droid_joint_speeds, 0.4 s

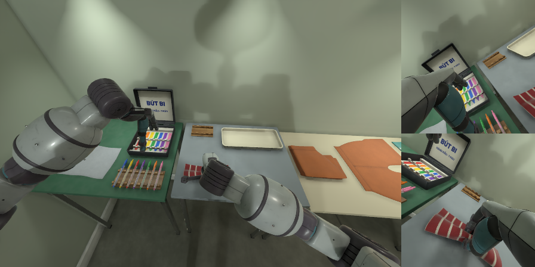R joints 51 30 -60 127 3 -95 65, 550 -2 25, 7 1 -100, 100 0 7, 10, tips 21 42 153, 30 71 154, 6 73 154. L joints 56 51 -29 126 46 -97 45, 616 256 183, -14 0 -99, -99 0 14, 119, tips 22 14 152, 30 -129 154, 6 -130 155. Torso joints 478. Base. Camera 197 6 642, 70 5 -71, 7 -100 0

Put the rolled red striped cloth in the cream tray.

[0.02, -0.01, 0.02, 0.03, 0.02, -0.05, -0.02, 1.00, 0.000, 0.006, -0.002, -0.001, -0.006, -0.002, 0.000, 0.000, 0.000, 0.00, 0.00, 0.00, 0.00, 0.00, 0.00, 0.00, 0.00, 0.000, 0.000, 0.000, 0.000, 0.000, 0.000, 0.000, 0.000, 0.000, 0.000, 0.000, 0.000, 0.000]
